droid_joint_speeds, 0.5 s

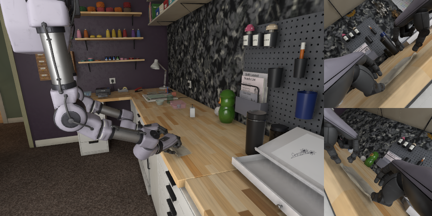R joints -4 -6 70 114 -21 -130, 483 -60 45, 63 19 -75, 69 31 65, 26, tips 14 26 124, 22 67 125, 5 67 125, -11 40 66, -27 38 60. L joints -2 -3 67 119 -23 -133, 485 82 36, 63 -20 -75, -68 32 -66, 20, tips 15 -29 125, 22 -63 125, 5 -64 125, -11 -40 66, -27 -37 59. Torso joints 666. Base. Camera 76 -855 495, 38 89 -26, 91 -40 -4

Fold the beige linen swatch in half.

[0.03, -0.08, 0.39, -1.76, -0.44, 1.51, 0.71, 0.000, 0.000, 0.000, 0.000, 0.000, 0.000, 0.000, 0.000, 0.000, 0.000, 0.000, 0.000, 0.000, 0.000, 0.000, -0.19, 0.06, 0.67, -1.60, -0.18, 1.70, 0.80, 0.000, 0.000, 0.000, 0.000, 0.000, 0.000, 0.000, 0.000, 0.000, 0.000, 0.000, 0.000, 0.000, 0.000, 0.000, 0.000, 0.000, 0.000, 0.000]
